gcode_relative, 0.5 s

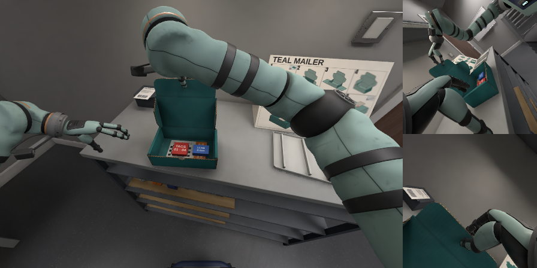R 611 51 1085, 36 -3 -93, 93 -7 36, 2, tips 13 29 105, 18 44 106, 3 44 106. L 486 280 944, 10 -37 -93, -25 89 -38, 81, tips 13 10 103, 18 -90 104, 3 -90 105. Base. Head 0 31. Camera 211 2 1267, 70 0 -72, 0 -100 0

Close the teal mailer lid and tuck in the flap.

T1 G91 G1 X-13.3 Y0.6 Z-3.2 A-0.5 B-7.6 C0.2 S0.0
T1 M100 (thumb) 2.7 23.3 -10.5
T1 M100 (index) -1.0 -13.3 -8.6
T1 M100 (middle) 0.7 -8.2 -3.8
